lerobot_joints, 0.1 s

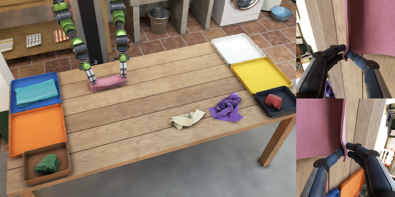R joints -10 20 69 1 -83 -5, 683 -102 93, 69 19 -70, 68 18 71, 1, tips 0 -8 147, 12 9 147, -12 11 148. L joints -9 19 69 0 -83 -6, 683 112 94, 68 -19 -71, -68 19 -71, 0, tips 0 7 145, 12 -8 147, -12 -7 147. Torso joints 748. Base. Camera 2057 -150 1393, -64 20 -74, 31 95 0
{"right_j1.pos": -10.3, "right_j2.pos": 19.6, "right_j3.pos": 68.7, "right_j4.pos": 0.6, "right_j5.pos": -82.9, "right_j6.pos": -4.8, "right_grip.pos": 1, "right_thumb_x.pos": 0.0, "right_thumb_y.pos": -8.1, "right_thumb_z.pos": 147.2, "right_index_x.pos": 11.5, "right_index_y.pos": 8.7, "right_index_z.pos": 147.3, "right_middle_x.pos": -11.5, "right_middle_y.pos": 10.6, "right_middle_z.pos": 148.1, "left_j1.pos": -9.3, "left_j2.pos": 19.5, "left_j3.pos": 69.3, "left_j4.pos": 0.3, "left_j5.pos": -83.4, "left_j6.pos": -6.1, "left_grip.pos": 0, "left_thumb_x.pos": 0.0, "left_thumb_y.pos": 7.4, "left_thumb_z.pos": 145.0, "left_index_x.pos": 11.5, "left_index_y.pos": -7.7, "left_index_z.pos": 146.6, "left_middle_x.pos": -11.5, "left_middle_y.pos": -7.3, "left_middle_z.pos": 146.6, "t1.pos": 747.8, "forward.pos": 0.0, "left.pos": 0.0, "turn_left.pos": 0.0}

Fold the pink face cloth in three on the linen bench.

{"right_j1.pos": -10.0, "right_j2.pos": 22.0, "right_j3.pos": 64.9, "right_j4.pos": 0.7, "right_j5.pos": -81.5, "right_j6.pos": -5.1, "right_grip.pos": 0, "right_thumb_x.pos": 0.0, "right_thumb_y.pos": 4.5, "right_thumb_z.pos": 141.5, "right_index_x.pos": 11.5, "right_index_y.pos": 0.0, "right_index_z.pos": 143.7, "right_middle_x.pos": -11.5, "right_middle_y.pos": 0.7, "right_middle_z.pos": 144.3, "left_j1.pos": -9.1, "left_j2.pos": 21.9, "left_j3.pos": 65.4, "left_j4.pos": 0.4, "left_j5.pos": -82.0, "left_j6.pos": -6.3, "left_grip.pos": 0, "left_thumb_x.pos": 0.0, "left_thumb_y.pos": 0.6, "left_thumb_z.pos": 142.1, "left_index_x.pos": 11.5, "left_index_y.pos": -1.9, "left_index_z.pos": 144.5, "left_middle_x.pos": -11.5, "left_middle_y.pos": -1.1, "left_middle_z.pos": 144.1, "t1.pos": 747.8, "forward.pos": 0.0, "left.pos": 0.1, "turn_left.pos": 0.0}
